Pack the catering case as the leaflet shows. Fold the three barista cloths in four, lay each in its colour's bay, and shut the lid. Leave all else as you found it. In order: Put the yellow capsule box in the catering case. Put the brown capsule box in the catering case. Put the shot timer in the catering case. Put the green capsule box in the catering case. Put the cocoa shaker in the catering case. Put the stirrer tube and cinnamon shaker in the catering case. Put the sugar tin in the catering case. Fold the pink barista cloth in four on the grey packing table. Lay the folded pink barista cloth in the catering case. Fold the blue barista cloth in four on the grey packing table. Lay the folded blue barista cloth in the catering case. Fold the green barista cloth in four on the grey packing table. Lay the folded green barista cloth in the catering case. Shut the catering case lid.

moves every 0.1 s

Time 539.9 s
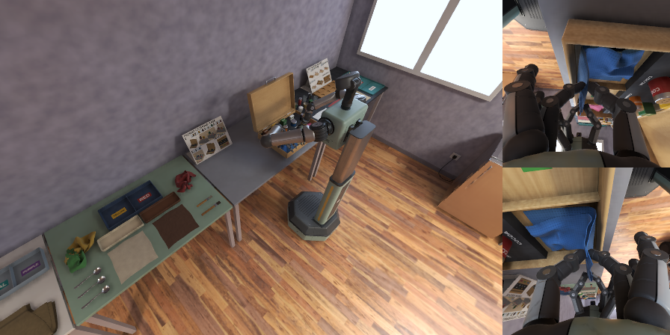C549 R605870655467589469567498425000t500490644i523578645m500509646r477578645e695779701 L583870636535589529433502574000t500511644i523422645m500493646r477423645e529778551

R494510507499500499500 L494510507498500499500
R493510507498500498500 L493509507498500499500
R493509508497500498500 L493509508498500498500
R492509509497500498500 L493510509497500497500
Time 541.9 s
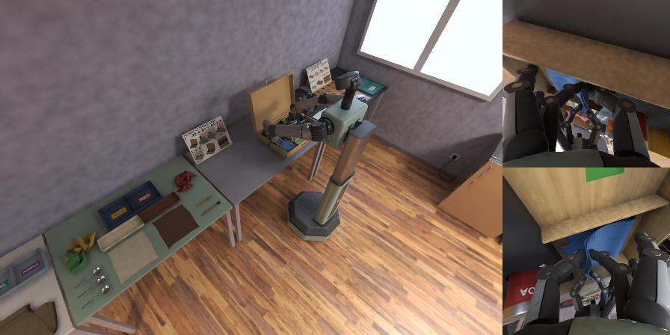C549 R587886675484585450563470429000t500491644i523578645m500509646r477578645e659783689 L566887655552585511436530571000t500510644i523422645m500493646r477423645e544783586

R500500501 L499499500
hold
L501499499
hold
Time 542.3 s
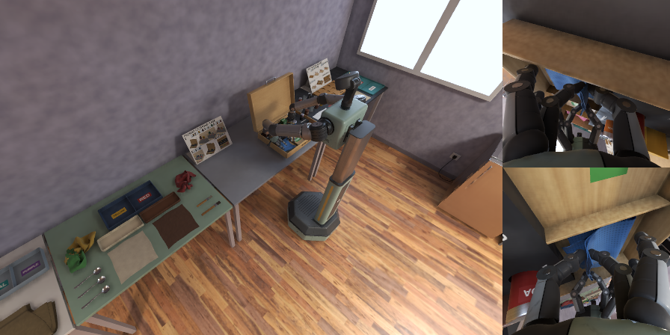C549 R587887676485585449563469429000t500491644i523578645m500509646r477578645e657783687 L565887656552584510436531571000t500510644i523422645m500493646r477423645e545783587

hold
hold
R502499498 L501499498
hold
R502499498 L501499498
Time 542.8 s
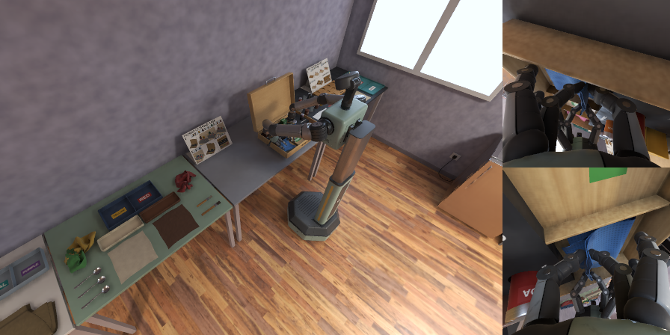C549 R587887676485585450563469429000t500491644i523578645m500509646r477578645e658783688 L565887656552585510436531571000t500510644i523422645m500493646r477423645e545783587

hold
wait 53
Rt500507497i500502499m500487494r500502500 Li500498499m500512495r500498499
R501498499t500503499i500511494m500493497r500510495 L501498499500500501500t500496498i500489494m500506497r500489495
R500498499501500501500t500496500i500514492m500503499r500515492 L501498499501500501500t500504500i500482489m500496500r500479487
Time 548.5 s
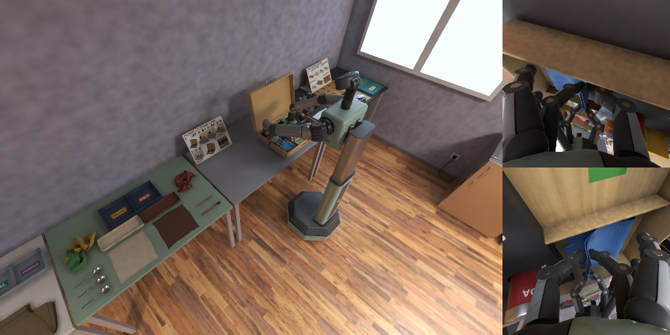C549 R587886675484585450563470429001t500490644i523583643m500509646r477583643e658783688 L565886656552585511436530571000t500511644i523417643m500492646r477417643e545783587

R500497500t500497501i500518489m500502501r500517490 L501498500501500501500t500503501m500496501r500482489
R501498500501500501500t500492501i500516489m500507501r500515490 L501498500501500501500t500507501i500487491m500492501r500485489
R501498501502500501500t500496501m500504501r500511491 L500496502501501501500t500503501i500490492m500495501
R500497501502500502500t500494500i500507494m500505500r500507494 L499496502502500501500t500505500i500492494m500494500r500494495
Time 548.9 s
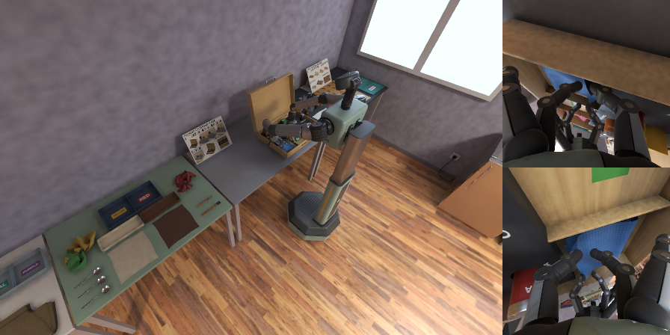C549 R587886676483586452564472428012t500485645i523600631m500514647r477600632e659783689 L565886657551585512436528572012t500515645i523401632m500486647r477400631e544783586

R499495501502500502500t500499500m500501500 L499495502502500502500t500501500m500499500
R498492502502500502500t500496500m500503500r500504496 L498492501503500503500t500504500m500496500
R497488502503500503500t500499500m500501500r500503497 L497488502503500503500t500502500m500499500
R497484503503500503500t500495500m500505500 L497485502503500503500t500505500m500495500
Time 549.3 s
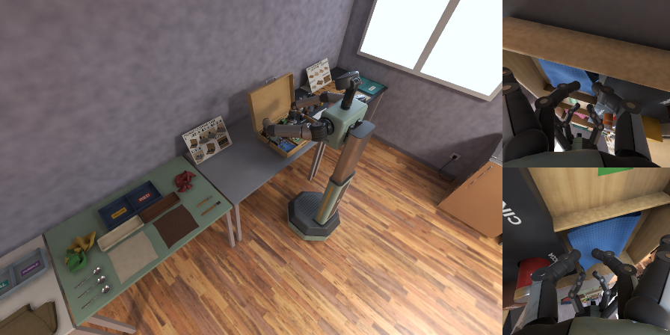C549 R585882678480587455565477427016t500482645i523603629m500516647r477600631e662781691 L563882658547587515435523572017t500518645i523397629m500483647r477398629e541781583

R498481503503500503500t500499500m500501500r500502498 L498482502504500502500t500502500m500499500
R500480503504500503500t500496500m500504500 L498481500504500502500t500504500m500496500
R502480501504500503500t500494500m500506500 L498481498503500503500t500507500m500494500
R504480500503500503500t500490500m500509500 L498480496503500504500t500509500m500491500e490487489
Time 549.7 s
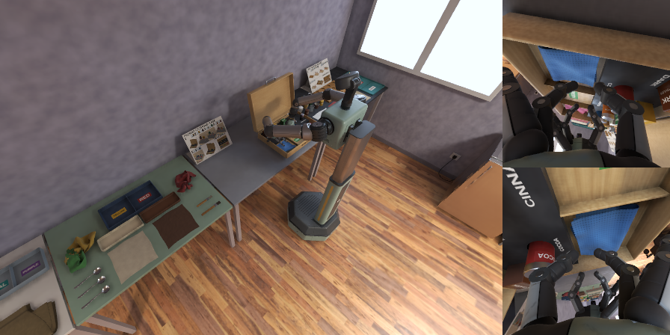C549 R585874679476588459566484426026t500478645i523603629m500521647r477600632e668777695 L562874658543588520434516573027t500523645i523397629m500478647r477398629e537777577

R506479500503500504500m500508500 L497479495504500504500t500508500m500492500
R509477501504500504500 L496478493504500503500
R512475502504500503500e521485510 L496476491504500503500
R513474503504500503500 L496474489504500503500
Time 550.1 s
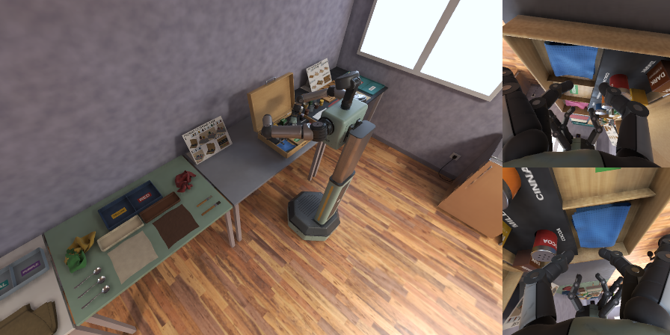C549 R589864680471589465566492426039t500471645i523603629m500527647r477600632e678772700 L560864655538589525433508574040t500529645i523397629m500472647r477398629e531772569

R514474504504500504500 L494474488504500503500
R515478504503500503500 L495477488504500503500
R514481503503500502500 L496480489503500503500
R510485501502499502500 L497484491502500502500
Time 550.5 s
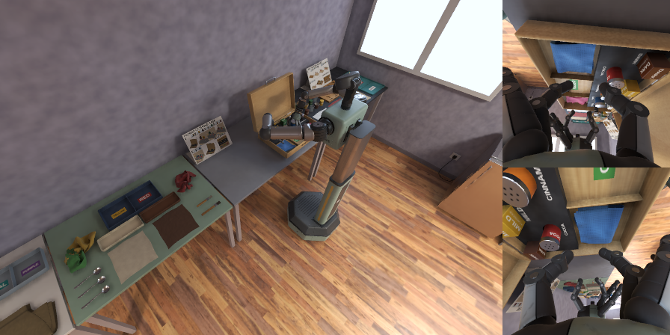C549 R594855682467589470566499425039t500471645i523603629m500528647r477600632e689767703 L557855651534589530433501574040t500530645i523397629m500472647r477398629e527767559

R506490500 L498489493
R503495500 L499495496501501500500
hold
L501499499500500500500
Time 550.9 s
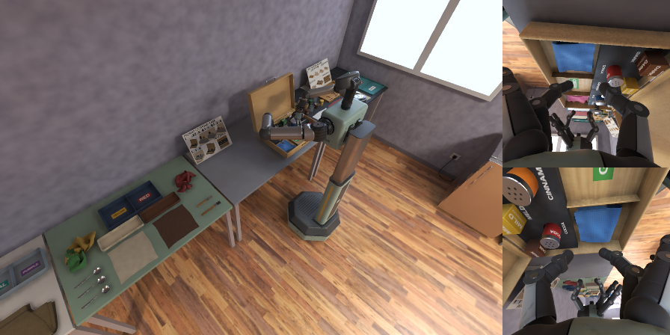C549 R595853682466589469567500426040t500471645i523603629m500528647r477600632e691766704 L557853650534589531433500575040t500530645i523397629m500472647r477398629e527766556

hold
hold
R505493501502500499500 L499494494499500501500
R508487504 L497488490498500502500
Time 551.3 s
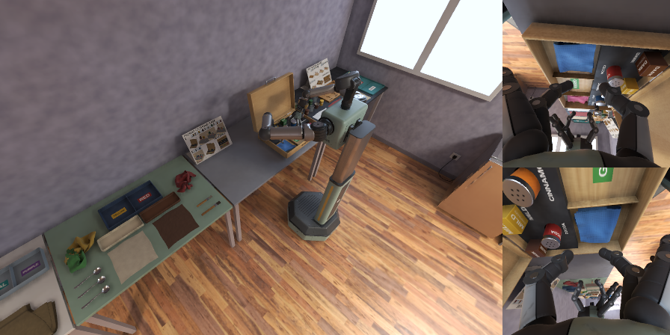C549 R596851683467590471567500426040t500471645i523603629m500528647r477600632e691765704 L556852648533590530433500574040t500530645i523397629m500472647r477398629e526765556

R513481506503501497500 L493480485498500503500
R517478507503500496500 L491476482497500504500
R518475509504500496500 L491475481496500505500
R518475508504500495500 L491475482496500505500
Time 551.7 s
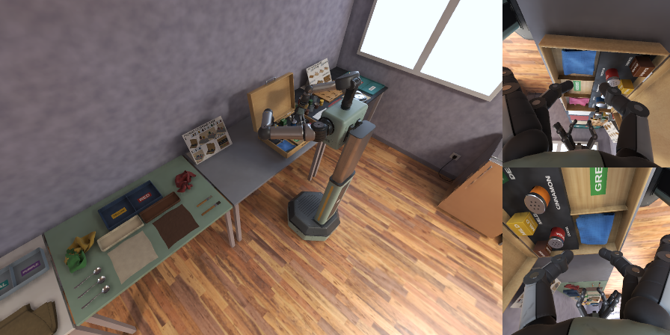C549 R603842687472593476567501425040t500471645i523603629m500528647r477600632e696759705 L552842641527593526433499574040t500530645i523397629m500472647r477398629e525759551

R518475508504500495500 L490475483496500504500
R518475508503500495500 L490475484496500504500
R518474508504500495500 L490475482495500504500e499480496
R518475508504500495500e504476501 L491475481495501504500e499476497
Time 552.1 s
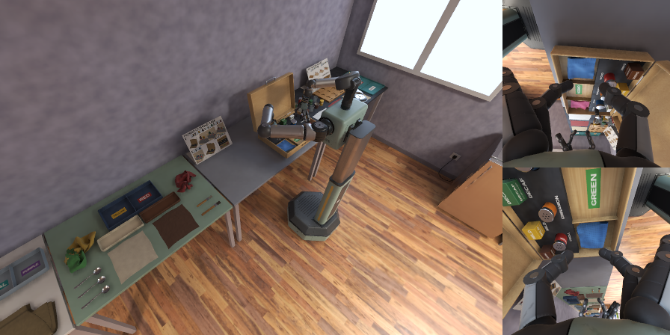C549 R611831691478596481566501425040t500471645i523603629m500528647r477600632e699752706 L548831633521596520433500574040t500530645i523397629m500472647r477398629e524751547

R519475508504500495500e504469500 L491476482496501504500e500472496
R520473508504500496500e505466498 L489476483496500505500e501469496
R520473508503500496500e505465497 L490476483496500505500e503468497
R520476508503500495500e504467495 L492477483496500504500e504469497
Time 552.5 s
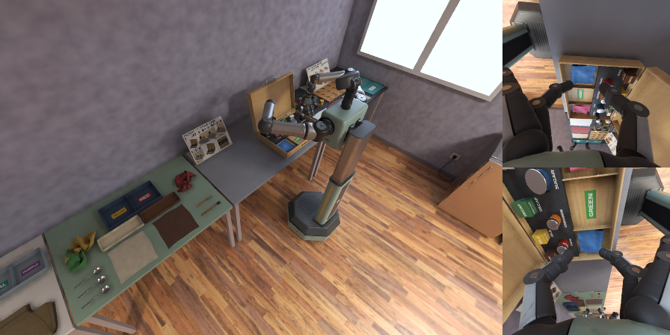C549 R619820696484598487566500425040t500471645i523603629m500528647r477600632e703738705 L543821625515598514433499575040t500530645i523397629m500472647r477398629e524738544

R518478507503500496500e503472494 L492479485496500504500e505472497
R515482505503500496500e503478495 L493482487497500503500e505477498
R511487503502500497500e500483496 L495486491498500502500e504482500
R507491501502500498500e498487497 L496490494498500502500e503488502
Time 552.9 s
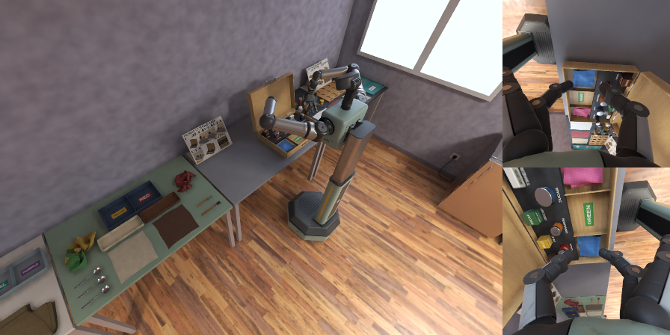C549 R625813698489599490566500425040t500471645i523603629m500528647r477600632e705727703 L540814621511599510433500575040t500530645i523397629m500472647r477398629e526728541

Le501494503
R501498499 L500498499
hold
hold
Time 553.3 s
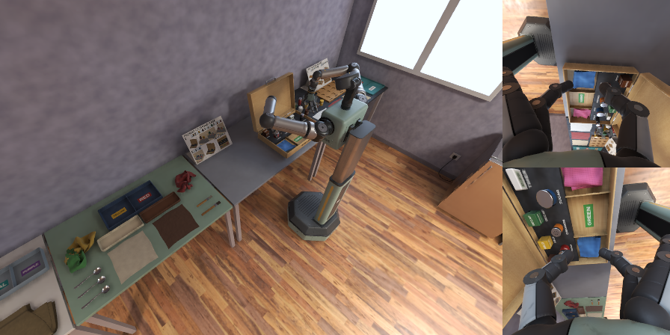C549 R625813698489599491566500425040t500471645i523603629m500528647r477600632e705725702 L539813620510599509433500575040t500530645i523397629m500472647r477398629e526726542

hold
B500502500
B500504500
B500508500
L500500498 B500511500
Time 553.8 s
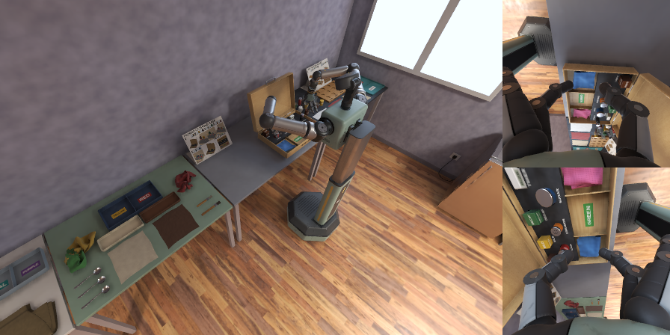C549 R625813697489599491566501425040t500471645i523603629m500528647r477600632e704725701 L539813620510599509433500575040t500530645i523397629m500472647r477398629e525726540

B500514500
B499517500
B499521500
B500524500
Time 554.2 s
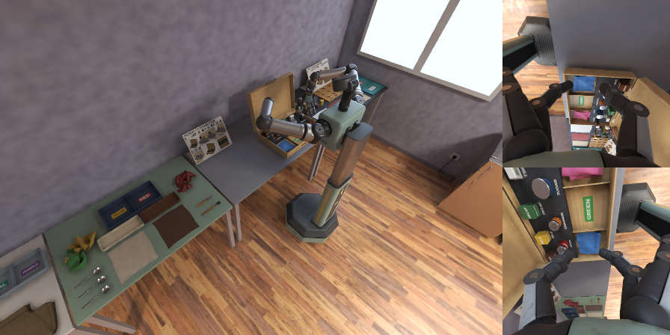C549 R619813692489599491566500425040t500471645i523603629m500528647r477600632e699725696 L533813614510599509433500575040t500530645i523397629m500472647r477398629e520726535

B500527500
B499530500
B499533499
B499535499
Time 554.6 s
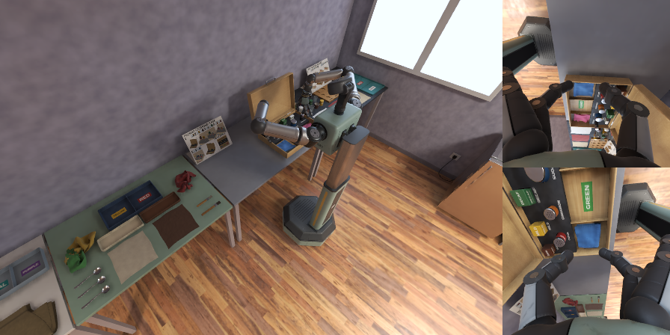C549 R610813683489599491566500425040t500471645i523603629m500528647r477600632e689725687 L524813606510599509434500575040t500530645i523397629m500472647r477398629e510726527

B499538500
L500499498 B499541500
B499544500
B499547500
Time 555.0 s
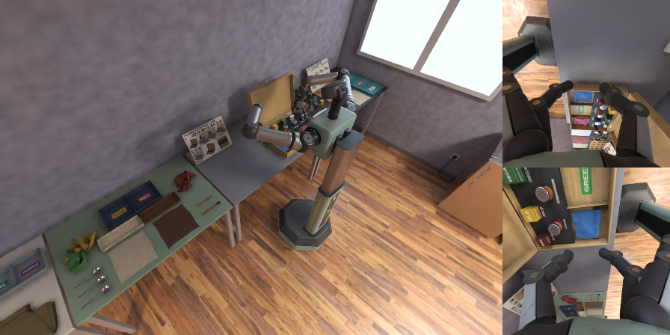C549 R597813671489599491566501425040t500471645i523603629m500528647r477600632e676725675 L511813594510599509434500575040t500530645i523397629m500472647r477398629e497726515

B499549500
B499551500
R500499498 B499552500
B499556500
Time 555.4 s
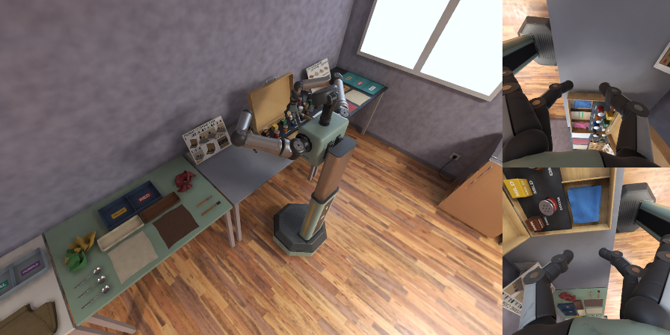C549 R580813656489599491566501425040t500471645i523603629m500528647r477600632e660725660 L494813578510599509434500575040t500530645i523397629m500472647r477398629e481726500

B499558499
B499560499
B499561500
B499563500
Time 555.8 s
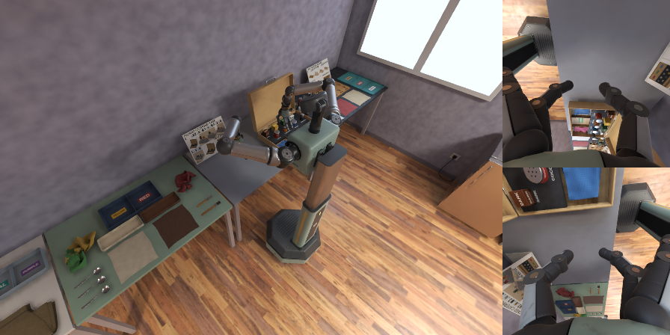C549 R561813638489599491566501425040t500471645i523603629m500528647r477600632e641725642 L475813561510599509434500575040t500530645i523397629m500472647r477398629e461726482

B499565500
B498567500
B498568500
B499569499
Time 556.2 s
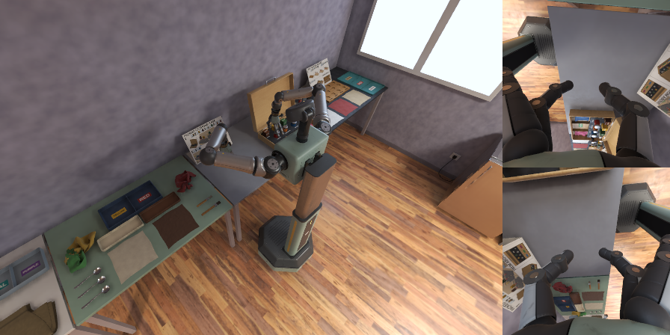C549 R540813619489599491566500425040t500471645i523603629m500528647r477600632e620725623 L454813541510599509434500575040t500530645i523397629m500472647r477398629e440726462

B499570499
B498571500
B498571500
B499573500
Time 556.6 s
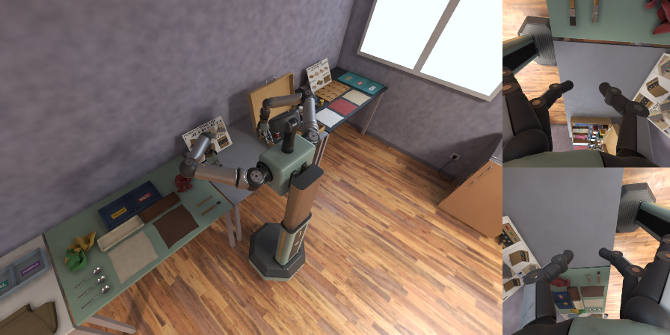C549 R517813598489599491566500425040t500471645i523603629m500528647r477600632e597725602 L431813520510599509434500575040t500530645i523397629m500472647r477398629e417726442

B499574500
B498574500
B498574499
B499575499
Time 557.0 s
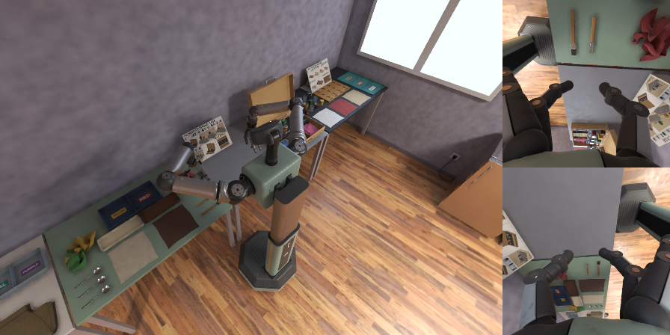C549 R493813576489599491566500425040t500471645i523603629m500528647r477600632e573725580 L407813499510599509434500575040t500530645i523397629m500472647r477398629e393726420

B499574500
B498573500
B498573500
B499573499
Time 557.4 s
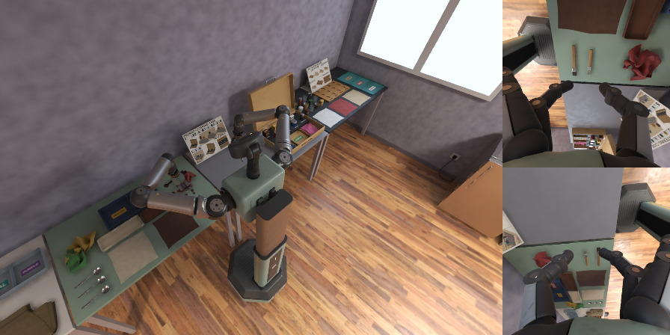C549 R469813554489599491566500425040t500471645i523603629m500528647r477600632e549725558 L383813477510599509434500575040t500530645i523397629m500472647r477398629e369726398

B499572500
B498572500
B498572500
B499570499
